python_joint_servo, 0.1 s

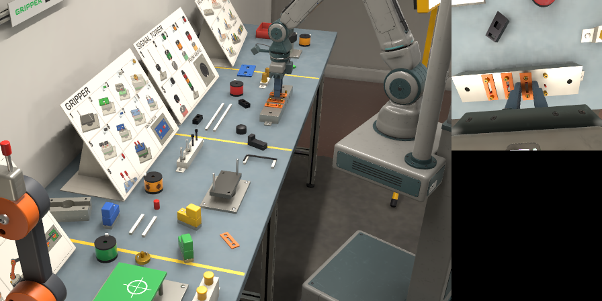R joints -5 23 5 118 -4 39 -12, 486 67 47, 0 0 -100, 40 -91 0, 21. Torso joints 480. Base. Camera -568 1623 899, 55 -66 -50, -77 -64 0
arm.servo_j([-0.081, 0.393, 0.093, 2.062, -0.063, 0.688, -0.201])
arm.gripper.move(0.021)
torso.move(0.480)
base.move(0.000, 0.000, 0.000)

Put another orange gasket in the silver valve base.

arm.servo_j([-0.080, 0.400, 0.093, 2.064, -0.066, 0.679, -0.206])
arm.gripper.move(0.000)
